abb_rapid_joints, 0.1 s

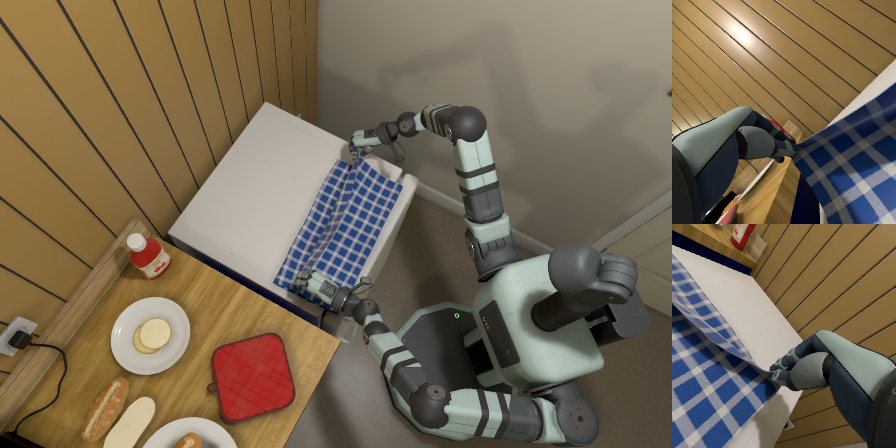R joints -9 137 93 105 -54 -5 -40, 281 -622 99, 26 5 -96, 88 -42 22, 0, tips 11 32 105, 17 39 104, 2 38 105, -11 38 102. L joints 97 -17 56 74 -10 44 -62, 527 -303 102, 52 -54 -67, -48 46 -75, 0, tips 10 -36 105, 15 -44 106, 4 -40 107, -10 -38 102. Torso joints 685. Camera 609 90 1417, -15 -36 -92, -96 28 5
T_ROB_R: MoveAbsJ [-9.1,137.1,93.1,104.5,-53.9,-5.0,-40.4], vmax, fine, tool0;
T_ROB_R: g_MoveTo 0.0;
T_ROB_R: Set_thumb [11.4,31.8,105.1];
T_ROB_R: Set_index [17.1,38.9,104.3];
T_ROB_R: Set_middle [2.3,37.7,105.3];
T_ROB_R: Set_ring [-10.6,38.3,102.1];
T_ROB_L: MoveAbsJ [97.1,-17.1,55.9,74.2,-10.5,44.4,-61.6], vmax, fine, tool0;
T_ROB_L: g_MoveTo 0.0;
T_ROB_L: Set_thumb [10.3,-35.7,105.4];
T_ROB_L: Set_index [14.6,-43.7,105.7];
T_ROB_L: Set_middle [3.8,-40.4,106.5];
T_ROB_L: Set_ring [-10.4,-38.2,102.5];
Set_torso [685.2];

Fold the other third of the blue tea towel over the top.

T_ROB_R: MoveAbsJ [-8.9,138.4,92.8,104.5,-54.2,-5.8,-39.4], vmax, fine, tool0;
T_ROB_R: g_MoveTo 0.6;
T_ROB_R: Set_thumb [15.0,53.8,96.0];
T_ROB_R: Set_index [16.0,28.2,99.4];
T_ROB_R: Set_middle [3.8,32.3,102.3];
T_ROB_R: Set_ring [-10.6,38.2,102.1];
T_ROB_L: MoveAbsJ [97.8,-16.5,57.5,74.9,-9.2,44.3,-61.8], vmax, fine, tool0;
T_ROB_L: Set_thumb [15.1,-59.3,96.1];
T_ROB_L: Set_index [16.5,-29.7,100.0];
T_ROB_L: Set_middle [4.2,-32.1,101.7];
Set_torso [676.7];
